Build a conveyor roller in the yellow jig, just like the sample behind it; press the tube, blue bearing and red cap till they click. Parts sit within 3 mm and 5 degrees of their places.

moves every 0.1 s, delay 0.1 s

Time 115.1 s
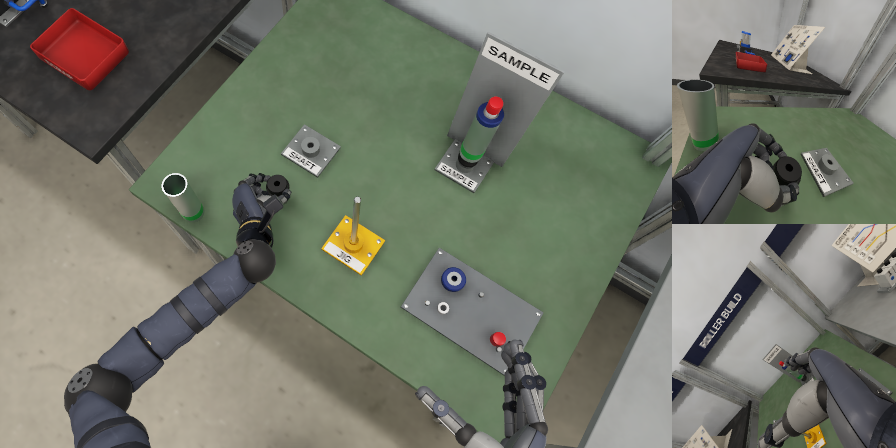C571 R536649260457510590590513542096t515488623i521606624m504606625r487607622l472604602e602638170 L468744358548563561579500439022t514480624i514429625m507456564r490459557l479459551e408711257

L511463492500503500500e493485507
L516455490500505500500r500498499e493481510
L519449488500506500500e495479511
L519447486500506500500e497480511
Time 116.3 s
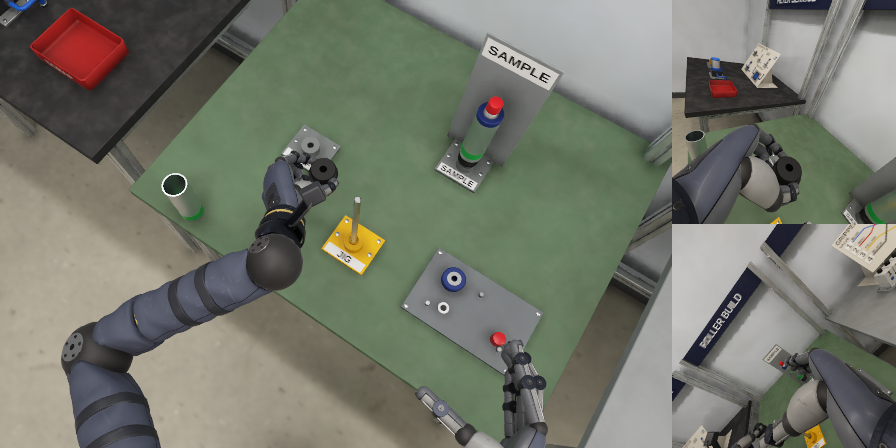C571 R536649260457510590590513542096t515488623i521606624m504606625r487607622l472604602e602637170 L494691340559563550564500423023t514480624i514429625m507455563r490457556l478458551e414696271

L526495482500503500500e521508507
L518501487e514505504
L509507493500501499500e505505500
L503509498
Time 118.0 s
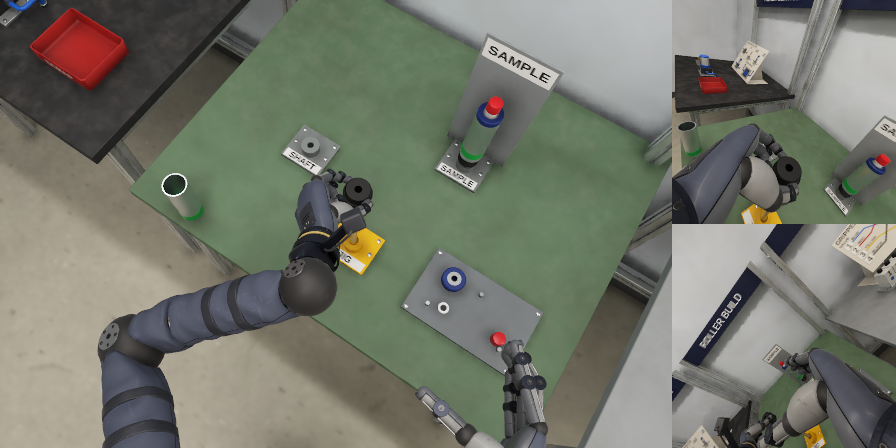C571 R536649260457510590590513542096t515488623i521606624m504606625r487607622l472604602e602638170 L506691332562563546560500420023t514480624i514429625m507455563r490457556l478458551e423700273

L501504500
L500505500
L500505500
hold
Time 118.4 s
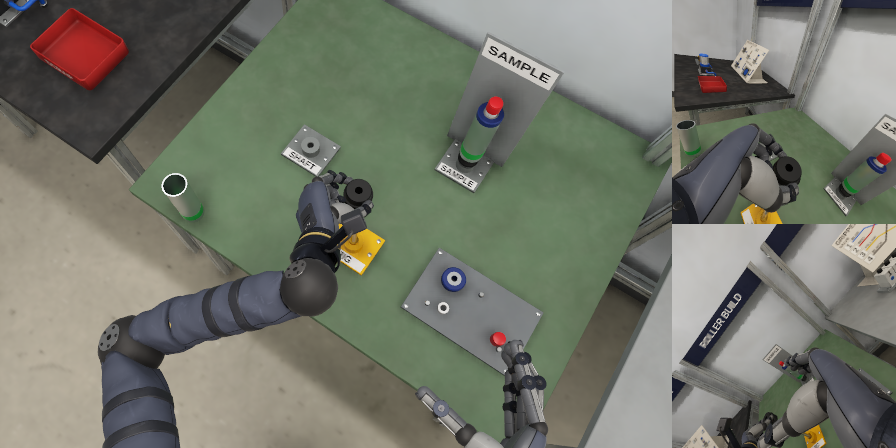C571 R536649260457510590590513542096t515488623i521606624m504606625r487607622l472604602e602638170 L506693332562563546560500420023t514480624i514429625m507455563r490457556l478458551e422701273

hold
hold
L500510501
L500522501
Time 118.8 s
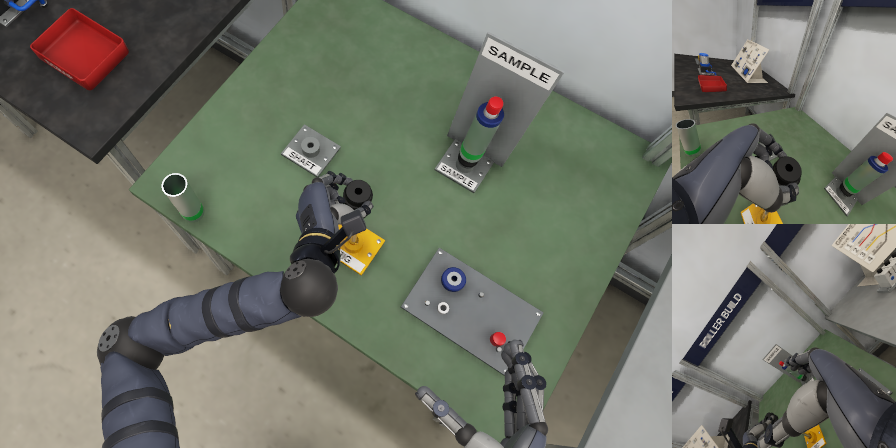C571 R536649260457510590590513542096t515488623i521606624m504606625r487607622l472604602e602638170 L506693332562563546560500420023t514480624i514429625m507455563r490457556l478458551e422701273

L500535501
L499542501e490511488
L498548500e489511486
L498550500e491513486
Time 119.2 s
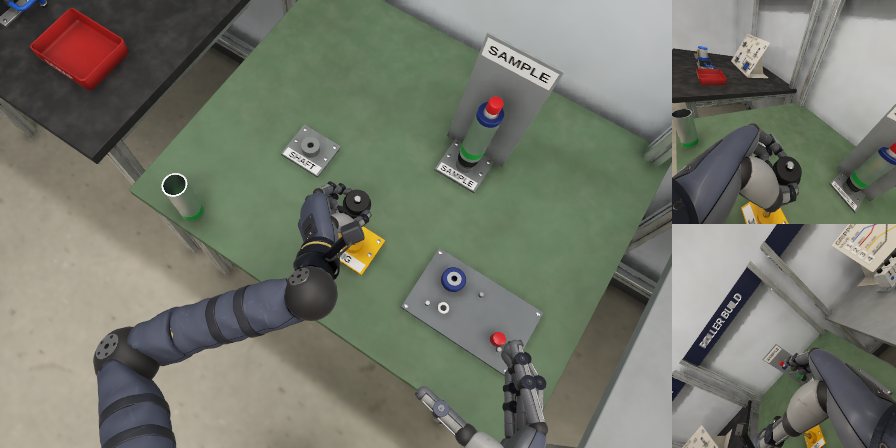C571 R536649260457510590590513542096t515488623i521606624m504606625r487607622l472604602e602638170 L506707333562563546560500420023t514480624i514429625m507455563r490457556l478458551e419705269

L498549501e495514487
L499545501e498514488
L500540499e500513489
L501536498e501512490
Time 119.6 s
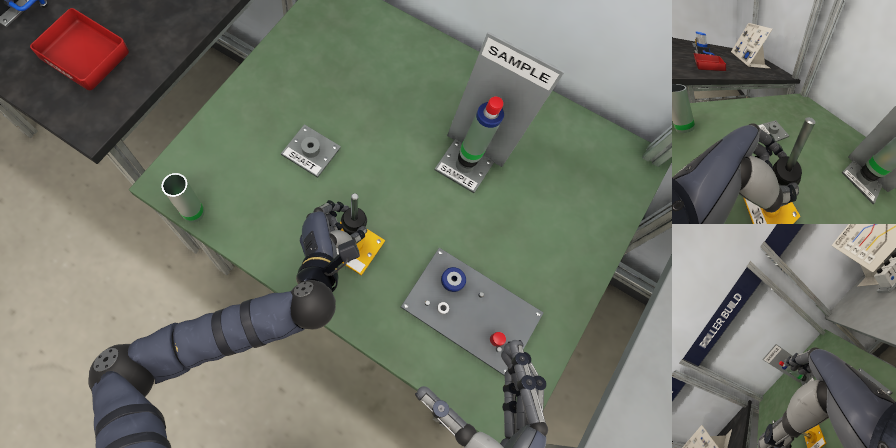C571 R536649260457510590590513542096t515488623i521606624m504606625r487607622l472604602e602638170 L506727333562563546560500420023t514480624i514429625m507455563r490457556l478458551e417711263

L500530499e502510492
L500523500e502508494
L500516499
L499510499t501485497i503516496
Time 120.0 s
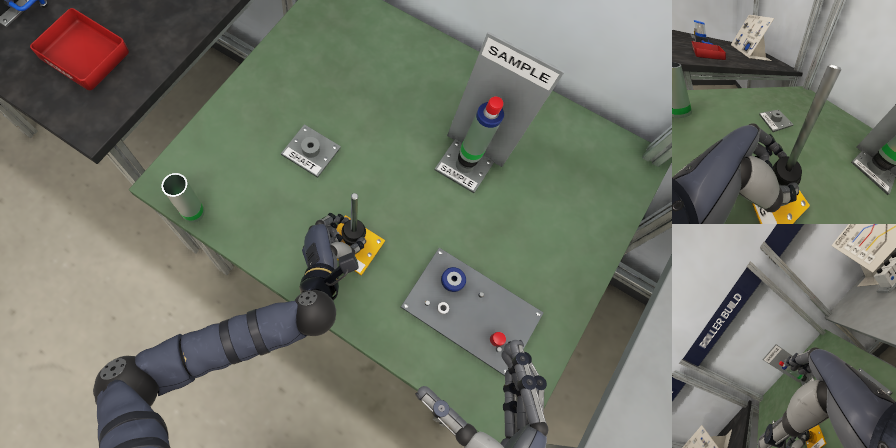C571 R536649260457510590590513542096t515488623i521606624m504606625r487607622l472604602e602638170 L506741333562563546560500420023t514480624i514429625m507455563r490457556l478458551e417715259

L499505500t500495499i501505499
Lt500501500i500499500
L500500500t500502500i500498500
Lt500503500i500497500
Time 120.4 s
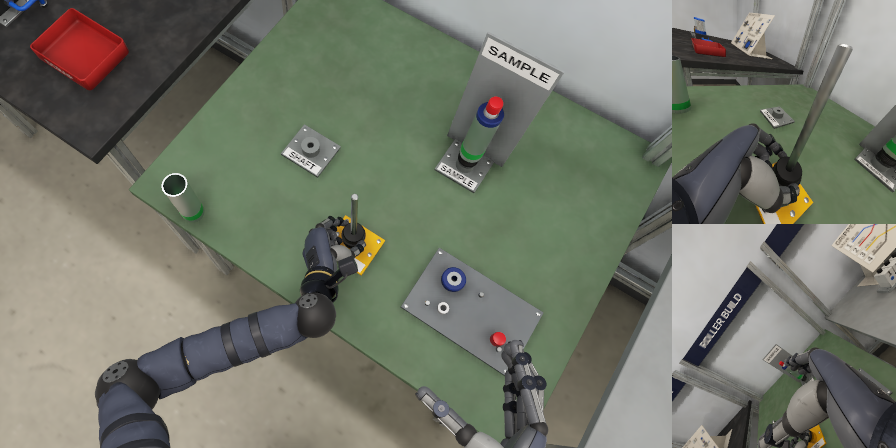C571 R536649260457510590590513542096t515488623i521606624m504606625r487607622l472604602e602638170 L506744333562563546560500420025t514481624i514428625m507455563r490457556l478458551e417716259

Lt500503500i500496500
Lt500510500i500488500m500501505r500502504l500501504
Lt500513500i500485500m500502507l500501503
Lt501511500m500502507r500502507l501502505
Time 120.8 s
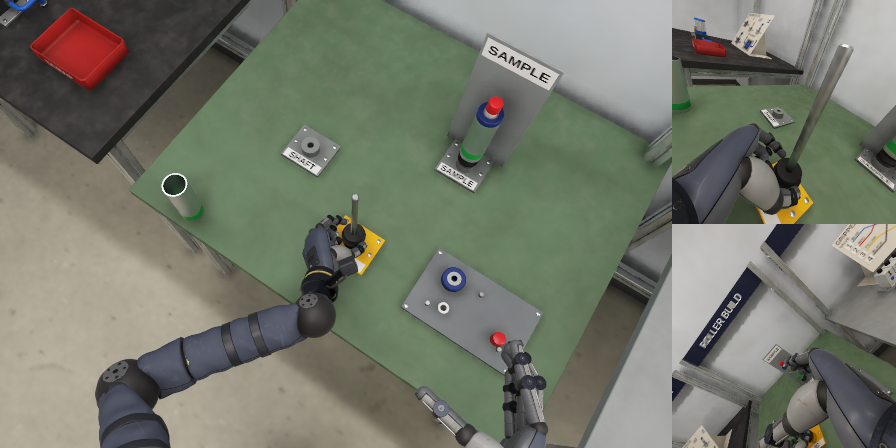C571 R536649260457510590590513542096t515488623i521606624m504606625r487607622l472604602e602638170 L506743333562563546560500420037t514489624i514419625m507456566r490458558l478459553e417716259

Lm500500506r500500504l500500503
Lt501502500r500500504l500500503
Lm500499503r500500502l500500503
Lr500500502l500500502
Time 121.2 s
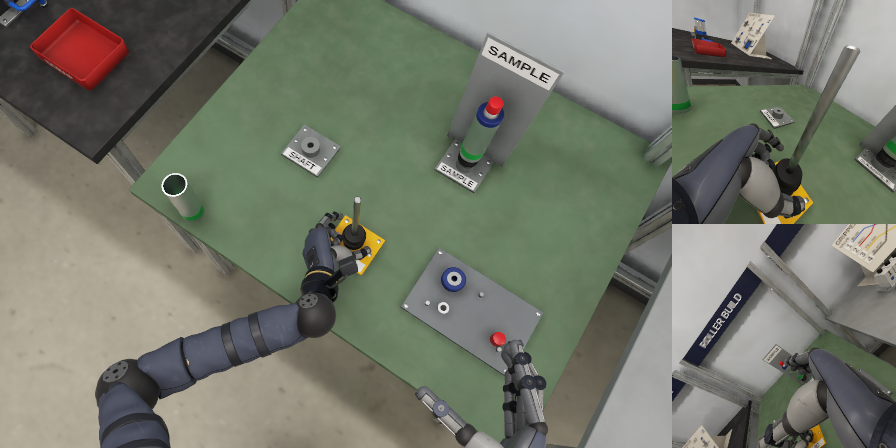C571 R536649260457510590590513542096t515488623i521606624m504606625r487607622l472604602e602638170 L506743333562563546560500420049t515497624i514410625m507457573r490459563l478460556e417716259

Lr500500502
Ll501500501
Lr500501501
hold
L498499499l500501501
L490498498
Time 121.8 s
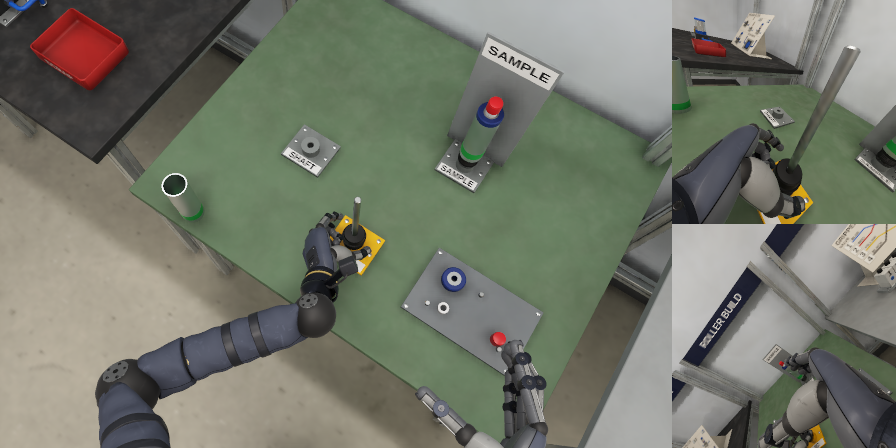C571 R536649260457510590590513542096t515488623i521606624m504606625r487607622l472604602e602638170 L506743333562563546560500420049t515497624i514410625m507456574r490460566l479460559e417716259

L479496495
L467495492500499500500
L458495488500498500500e461470493
L454493483500497499500e458461492
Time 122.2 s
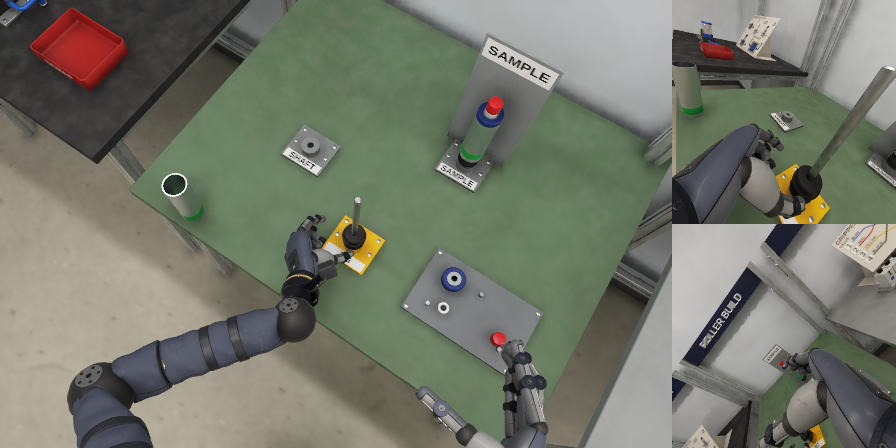C571 R536649260457510590590513542096t515488623i521606624m504606625r487607622l472604602e602638170 L495742330561563547561500421049t515497624i514410625m507456574r490460566l478461560e409712257

L455490481501497499500t500499500i501500500e460453492
L460489483501497500500e466456491
L465489486500497500500e473474482
L465489489e475498465
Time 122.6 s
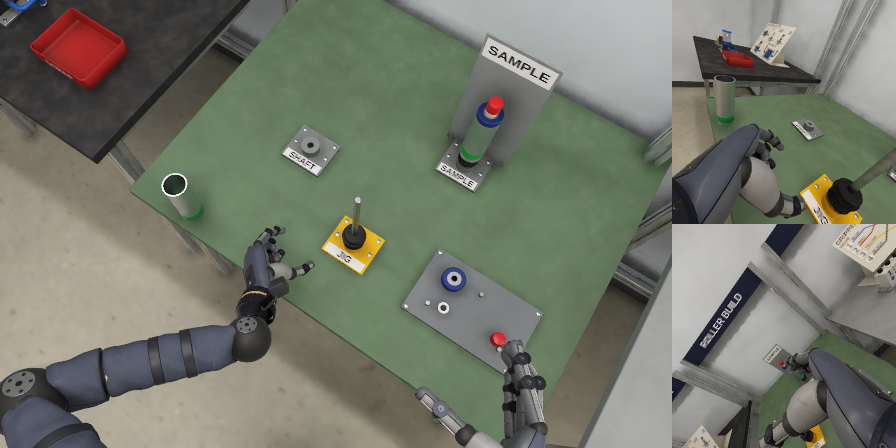C571 R536649260457510590590513542096t515488623i521606624m504606625r487607622l472604602e602638170 L475737322560562550564500423048t515497624i515410625m507456574r490460566l478461560e390692251

L458487492500497500500e476516447
L451484496501496500500e479520441
L450482501501496500500e486518445
L451482506501497500500e493517452
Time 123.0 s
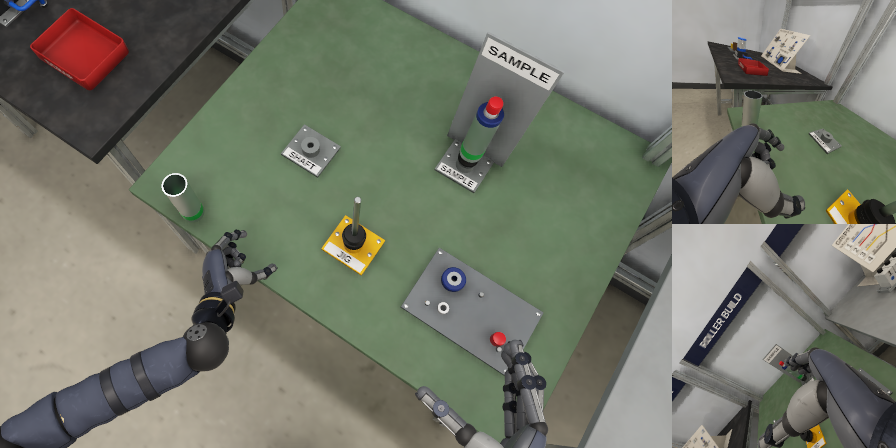C571 R536649260457510590590513542096t515488623i521606624m504606625r487607622l472604602e602638170 L458732320558562552567500426048t515496624i515410625m507456574r490460566l478461560e382696234

L452484511501497500500e499518460
L451487515501497500500e503517470
L451489518500497499500e503511481
L452492520500497499500e502506490
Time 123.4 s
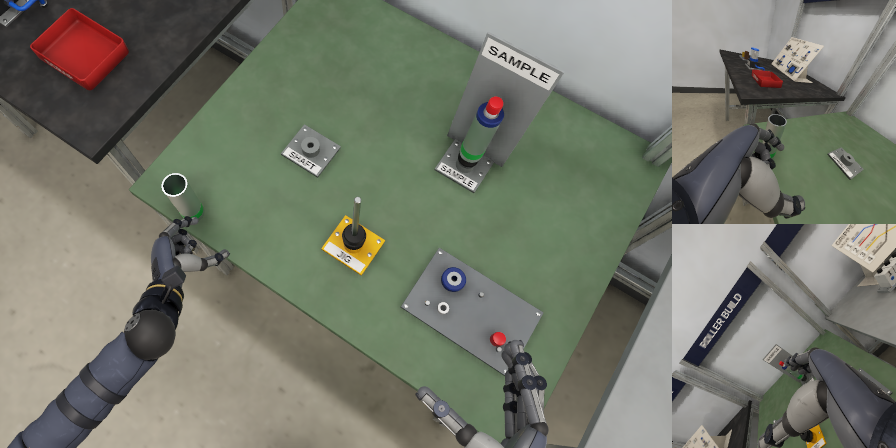C571 R536649260457510590590513542096t515488623i521606624m504606625r487607622l472604602e602638170 L438725325556562555570500428048t515496624i515410625m507456574r490460566l478461560e381703217

L454494523e500502498
L458496524501498500500e501502504
L464498522501498500500
L473501518
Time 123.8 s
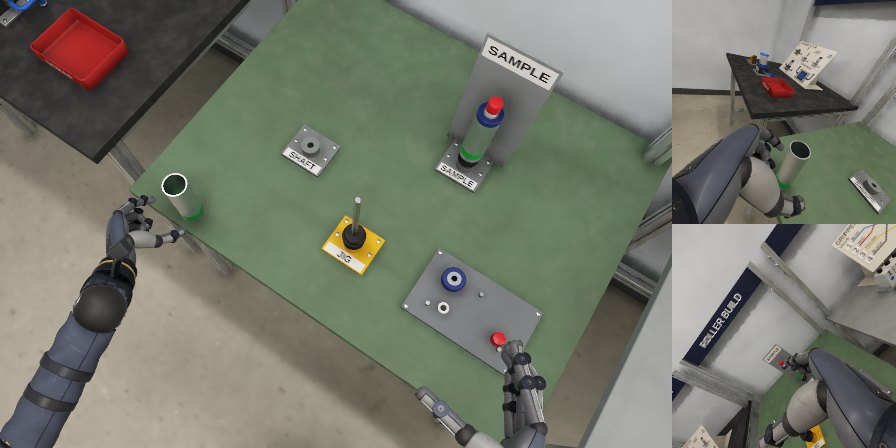C571 R536649260457510590590513542096t515488623i521606624m504606625r487607622l472604602e602638170 L419723335555561557572500430048t515496624i515410625m507456574r490460566l478461560e381704215

L482504513500498501500
L490504509
L496502504500499500500
hold
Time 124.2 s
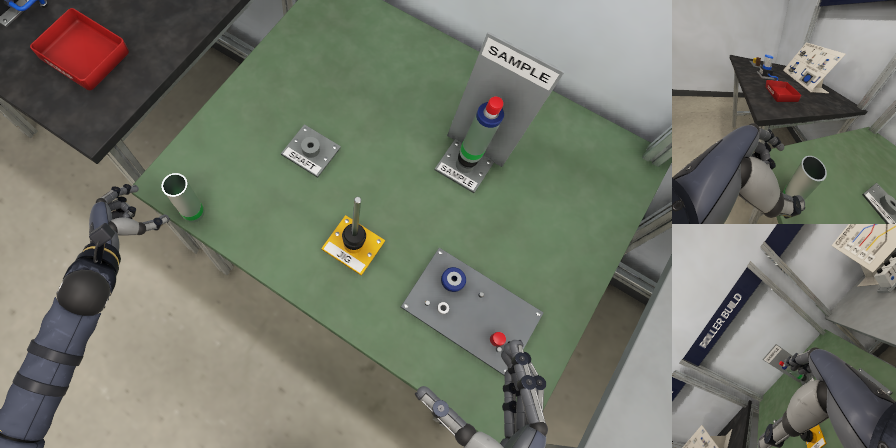C571 R536649260457510590590513542096t515488623i521606624m504606625r487607622l472604602e602638170 L412725341554561558573500432048t515496624i515410625m507456574r490460566l478461560e381703218

hold
hold
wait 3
L506507507
L511515513
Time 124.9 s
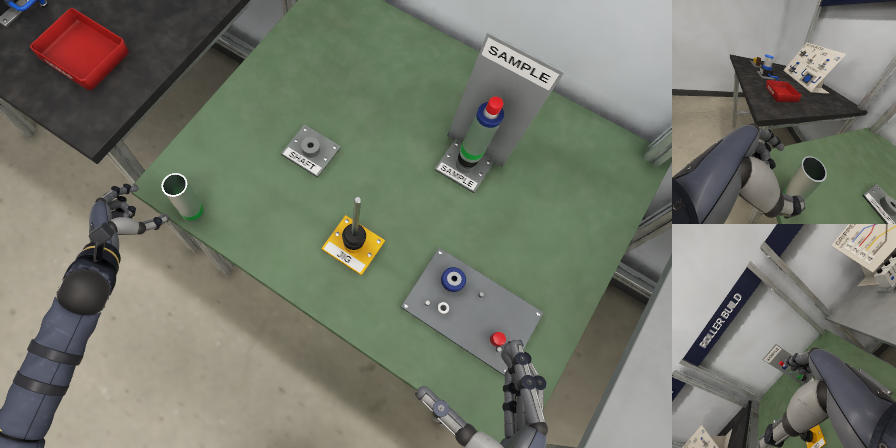C571 R536649260457510590590513542096t515488623i521606624m504606625r487607622l472604602e602638170 L412725341554561558573500432048t515496624i515410625m507456574r490460566l478461560e381703219

L515520517
L515521516
L514518513
L511514511e508506512
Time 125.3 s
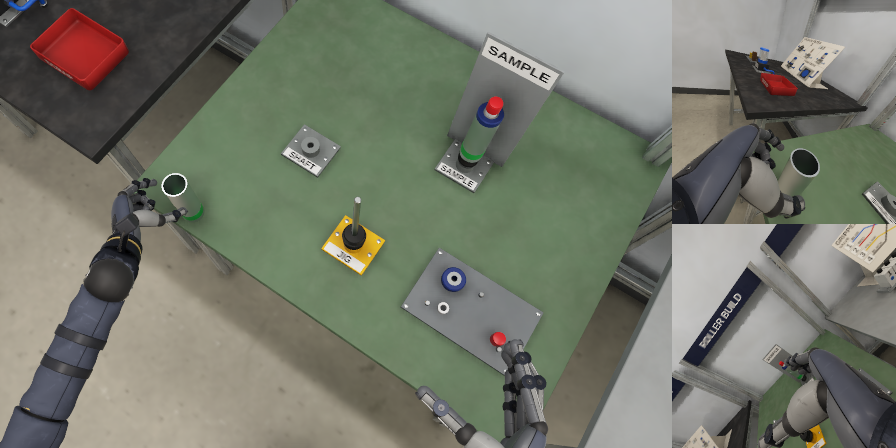C571 R536649260457510590590513542096t515488623i521606624m504606625r487607622l472604602e602638170 L419734348554561558573500432048t515496624i515410625m507456574r490460566l478461560e386708226

L508509509e505502510
L505506507t500495500i500505500
Lt500488500i500512500
L501501501t500488500i500512500
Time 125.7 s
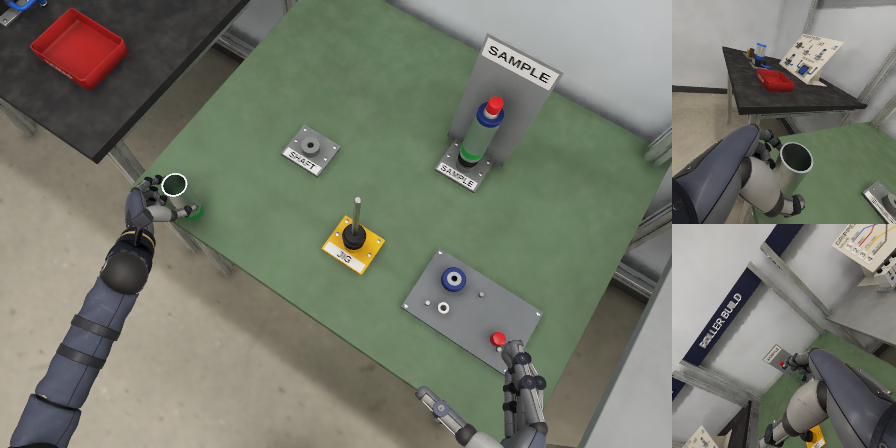C571 R536649260457510590590513542096t515488623i521606624m504606625r487607622l472604602e602638170 L421737351554561558573500432044t515494624i515413625m507456574r490460566l478461560e388709229

Lt500489500i500512500
Lt500491500i500510500
Lt500504500i500501500
Lt500495499i500506499m500500499r500500499l501500499
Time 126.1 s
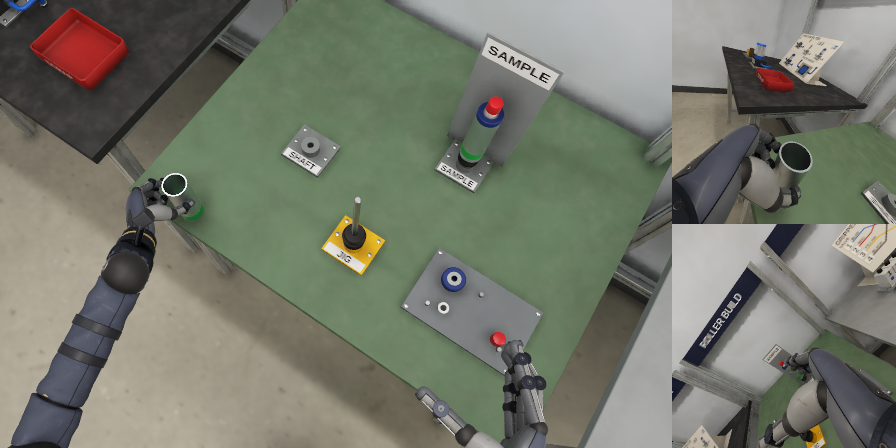C571 R536649260457510590590513542096t515488623i521606624m504606625r487607622l472604602e602638170 L421737351554561558573500432029t515484625i515425626m507456574r490460566l478461560e388709230

Lt501486498i501514497m500500497r500500497l501500497
L500499500t501478496i502520495
L500494500m500500497r500500497l501500497
L500488500t502477495i503522494m500500497r500500497l501500497
L501481500i503522495m500500497
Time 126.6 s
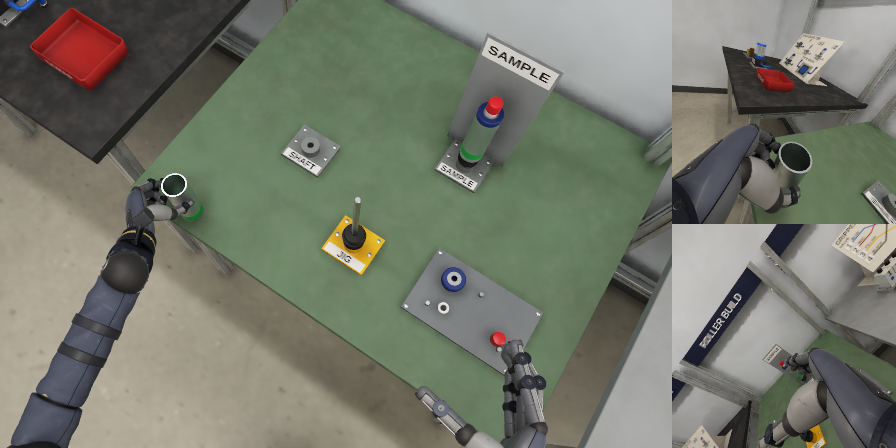C571 R536649260457510590590513542096t515488623i521606624m504606625r487607622l472604602e602638170 L421736351554561558573500432027t514483624i515427625m507456571r490460563l479461557e388709230

L501479500m500500497r500500497l500500498
L500481499m500500497r500500497l500500498
L499486499
L500492499m500500497r500499498l500499498
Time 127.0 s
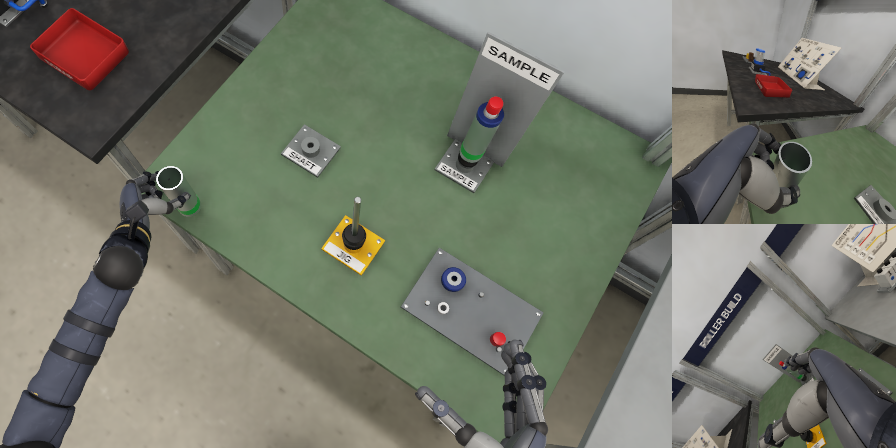C571 R536649260457510590590513542096t515488623i521606624m504606625r487607622l472604602e602638170 L421729351554561558573500432026t515483624i515426625m507456567r490460559l479461554e386706231

L500496500
hold
Lm500499498r499499499l500499499
L501499499
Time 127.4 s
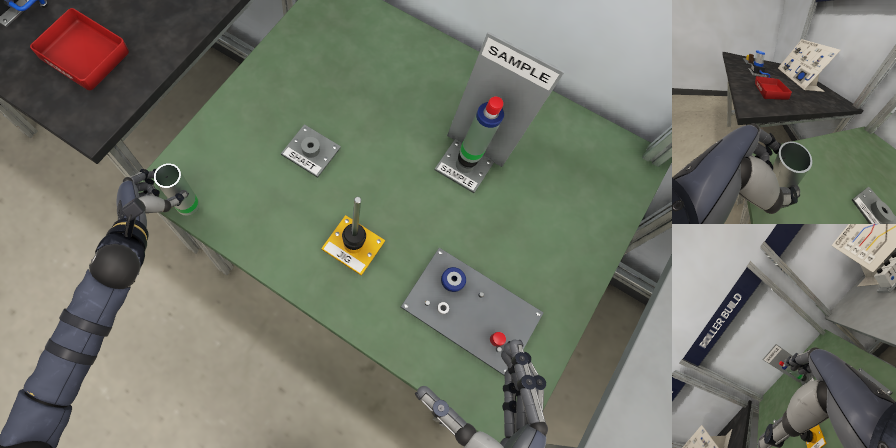C571 R536649260457510590590513542096t515488623i521606624m504606625r487607622l472604602e602638170 L421727351554561558573500432026t515483624i515426625m507456564r490460558l479460552e386706231

L509494498e500498502
L518488497r500498499l500499499e501498505
L531482495e503500508
L541479492500501500500e506501513
